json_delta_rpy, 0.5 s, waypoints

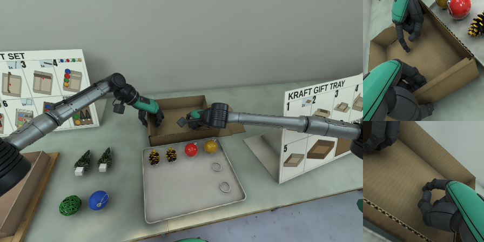R 524 -186 6, 5 1 -100, 100 0 5, 0, tips 32 78 94, 29 110 121, 5 41 64, -10 38 59, -22 38 54. L 582 -13 23, 0 3 -100, 3 100 3, 23, tips 15 -30 124, 21 -67 125, 4 -68 125, -12 -67 122, -27 -66 109. Base. Head -14 38. Camera 141 -20 484, 67 -19 -72, -24 -97 3

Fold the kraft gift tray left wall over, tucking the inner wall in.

{"right": {"position": {"x": -3.9, "y": -2.8, "z": -13.4}, "rotation": {"roll": -0.8, "pitch": 3.2, "yaw": -0.3}, "thumb": {"thumb_x": 0.4, "thumb_y": 0.5, "thumb_z": -0.1}, "index": {"index_x": -3.0, "index_y": -17.0, "index_z": 5.0}, "middle": {"middle_x": 0.0, "middle_y": 0.0, "middle_z": -0.1}, "ring": {"ring_x": -0.3, "ring_y": -0.7, "ring_z": 0.7}, "little": {"little_x": 0.2, "little_y": 0.1, "little_z": -0.1}}, "left": {"position": {"x": 1.1, "y": 1.2, "z": -0.8}, "rotation": {"roll": -3.2, "pitch": 0.2, "yaw": 0.0}, "grip": 0.00, "thumb": {"thumb_x": 5.0, "thumb_y": -38.7, "thumb_z": -18.5}, "index": {"index_x": -0.5, "index_y": 18.7, "index_z": -6.4}, "middle": {"middle_x": 0.8, "middle_y": 10.5, "middle_z": -3.4}, "ring": {"ring_x": 0.0, "ring_y": 5.0, "ring_z": -2.0}, "little": {"little_x": 0.0, "little_y": 1.0, "little_z": 0.0}}}
